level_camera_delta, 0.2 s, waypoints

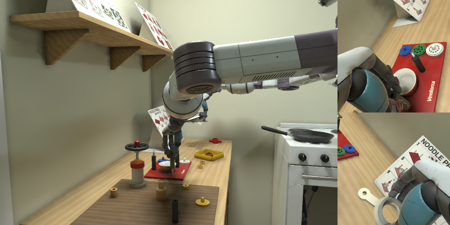R 185 252 1766, 0 100 0, -98 0 -19, 54, tips 21 19 153, 33 91 155, 9 95 154. L 14 342 1250, 0 100 0, 52 0 -86, 9, tips 22 -41 153, 34 -71 155, 9 -71 155. Base. Camera 457, 0 12 99, 100 1 0

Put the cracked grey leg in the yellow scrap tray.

R501499500500499500485t501518498i499492499m500490498 L501494500501499500491t499486496i499506498m499507497 B500500500
